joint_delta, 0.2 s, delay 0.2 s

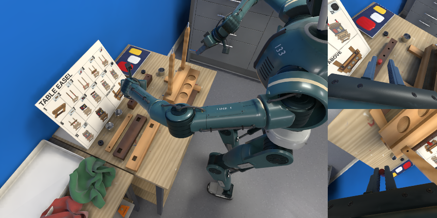R joints 81 58 -97 136 45 -75 -71, 412 -182 191, 52 6 -85, 33 90 27, 13. L joints 77 27 -101 56 134 -40 -65, 635 87 126, 26 -67 -69, -93 -37 0, 28. Torso joints 423. Base. Camera 248 690 921, 21 -53 -82, -92 -39 1

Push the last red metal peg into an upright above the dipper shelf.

R482373436540355376513487 L467462511440510502464500 B500500500
